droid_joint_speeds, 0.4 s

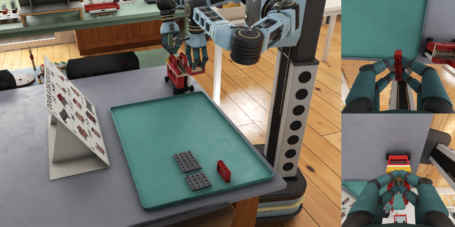R joints 59 45 -58 107 -93 91 42, 443 -117 908, -8 33 -94, -97 -22 1, 0, tips 19 -3 131, 19 7 131, -19 7 131, -19 -4 131. L joints 82 52 -76 126 -89 100 -2, 372 157 953, -2 1 -100, 26 -97 -2, 9, tips 18 12 129, 19 -13 130, -19 -12 131, -19 13 130. Torso joints 659. Base. Camera 574 1417 1510, -6 -85 -52, -100 9 -3

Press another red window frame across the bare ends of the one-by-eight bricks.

[0.00, 0.00, 0.00, 0.00, 0.00, 0.00, 0.00, 1.00, 0.000, 0.000, 0.000, 0.000, 0.000, 0.000, 0.000, 0.000, 0.000, 0.000, 0.000, 0.000, 0.06, -0.71, -0.08, -0.50, -0.08, 0.03, 0.17, 1.00, 0.000, 0.000, 0.000, 0.000, 0.000, 0.000, 0.000, 0.000, 0.000, 0.000, 0.000, 0.000, -0.001, 0.000, 0.000, 0.000]
